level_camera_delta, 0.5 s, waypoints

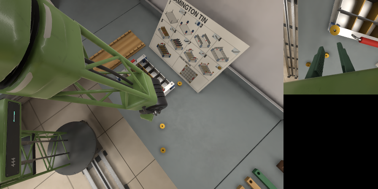R -2 612 114, 0 100 0, 33 0 94, 34. Base. Camera 1556, -7 95 31, 100 7 0

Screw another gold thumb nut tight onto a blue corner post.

R534508462500434500500 B500500500
